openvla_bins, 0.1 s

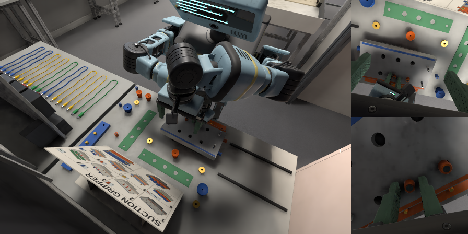R 103 28 767, -5 57 82, -67 -62 40, 28. L 10 14 506, -3 57 82, -88 -40 25, 110. Base. Camera 729, 3 -58 -82

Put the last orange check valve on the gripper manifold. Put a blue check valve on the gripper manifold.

128 122 120 128 128 128 66 128 128 128 128 128 128 255 128 128 128
